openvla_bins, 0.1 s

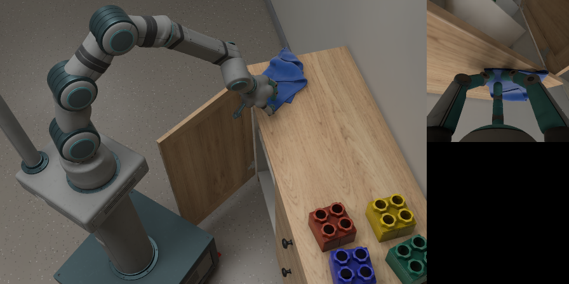R 200 -143 1764, 46 22 86, -31 -87 39, 17, tips 0 -19 179, 16 9 178, -16 9 178. Camera 2152, -11 -61 -79

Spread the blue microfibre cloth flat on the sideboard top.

128 129 129 128 128 128 24 128 128 128 128 128 128 128 128 128
